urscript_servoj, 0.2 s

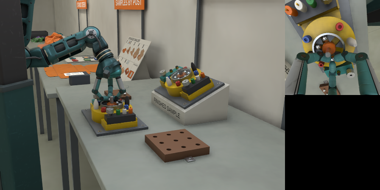R joints 43 -19 130 -28 -82 -137, 213 -193 67, 0 0 -100, -1 100 0, 11, tips 0 -13 136, 12 7 136, -12 7 136. Torso joints 796. Base. Camera -704 -847 400, 84 47 -27, 49 -87 0
servoj([0.7422, -0.3274, 2.2669, -0.4956, -1.4340, -2.3842])
rq_move(236)
set_thumb([0.000, -0.013, 0.136])
set_index([0.012, 0.007, 0.136])
set_middle([-0.012, 0.007, 0.136])
set_torso([0.796])
set_base([0.000, 0.000, 0.0000])

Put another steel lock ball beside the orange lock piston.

servoj([0.7442, -0.3236, 2.2662, -0.4944, -1.4361, -2.3873])
rq_move(229)
set_thumb([0.000, -0.016, 0.136])
set_index([0.014, 0.008, 0.136])
set_middle([-0.014, 0.008, 0.136])
set_base([0.000, 0.000, -0.0003])
